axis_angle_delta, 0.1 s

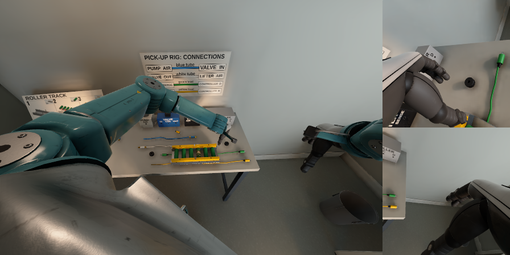R 459 -115 347, 0 0 -100, 100 0 0, 96, tips 15 -12 123, 21 106 124, 4 106 125. L 564 157 107, 1 0 -100, -100 -4 -1, 69, tips 15 -5 125, 21 -86 126, 4 -92 126. Base. Head 35 47. Camera 102 46 668, 56 39 -73, 57 -82 0

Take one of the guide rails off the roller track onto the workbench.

right position: 0.0 0.0 0.0
left position: -5.1 2.1 0.0; rotation: -0.02 0.03 1.00 11.6; gripper: 4.8; thumb: 0.0 -1.1 0.0; index: 0.0 1.1 0.0; middle: 0.0 1.2 0.0
base: 0.0 0.0 0.0
